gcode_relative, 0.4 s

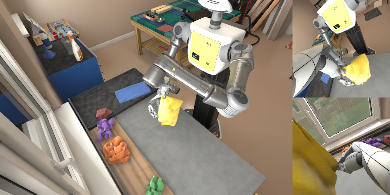R 581 84 212, 36 79 -50, 91 -41 0, 0, tips 17 43 135, 27 54 136, 7 53 137, -11 51 131. L 551 120 411, 0 0 -100, 85 53 0, 0, tips 17 -39 135, 27 -53 135, 7 -56 137, -11 -52 132. Base. Camera 974 611 1061, -37 -59 -72, -81 58 -7

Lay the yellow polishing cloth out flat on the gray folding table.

T1 G91 G1 X-0.9 Y-24.7 Z19.8 A-6.1 B2.6 C3.1 S0.0
T2 G91 G1 X0.6 Y1.4 Z-5.7
